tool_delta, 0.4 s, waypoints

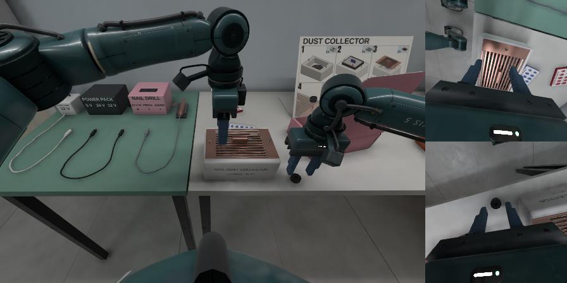R 227 351 280, 0 100 0, -100 0 3, 40. L 23 263 333, 0 100 1, -1 -1 100, 60. Base. Head 0 42. Camera 400, 0 67 74, 100 0 0

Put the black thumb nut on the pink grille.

R500500529500500501500 L625457482501500500500 B500500500 E500500
